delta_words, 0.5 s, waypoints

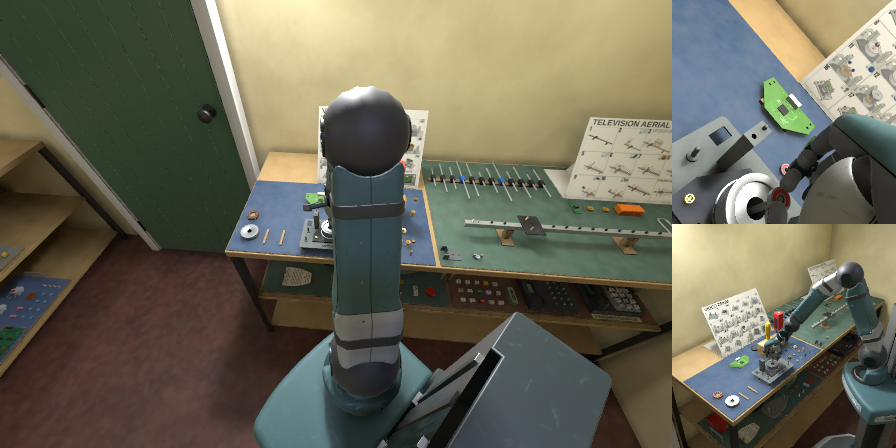R -15 650 588, 0 99 -11, -8 11 99, 5, tips 19 32 107, 18 60 108, 6 44 66. Base. Head -43 49. Camera 735, 0 75 66, 100 0 0

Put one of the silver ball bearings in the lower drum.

R down 24 close 3t500501499i500497499m500500500 B500500500
